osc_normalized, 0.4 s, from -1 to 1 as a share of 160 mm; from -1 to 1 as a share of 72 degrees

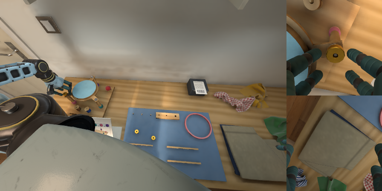R 377 -439 282, 0 0 -100, 50 87 0, 112, tips 19 -66 131, 19 66 131, -19 66 131, -19 -66 131. L 222 657 143, 6 6 -100, -65 76 1, 35, tips 19 25 131, 19 -26 131, -19 -25 131, -19 25 131. Base. Head 29 57. Camera 112 34 708, 47 26 -84, 48 -88 0

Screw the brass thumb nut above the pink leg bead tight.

[0.000, 0.000, 0.000, 0.000, 0.000, 0.000, -1.00, 0.000, 0.000, 0.000, 0.000, 0.000, 0.000, 0.000, 0.000, 0.000, 0.000, 0.000, 0.000, -0.061, 0.039, -0.003, 0.002, -0.006, 0.431, 0.38, 0.000, 0.000, 0.000, 0.000, 0.000, 0.000, 0.000, 0.000, 0.000, 0.000, 0.000, 0.000, 0.000, 0.000, 0.000, 0.000, 0.000]
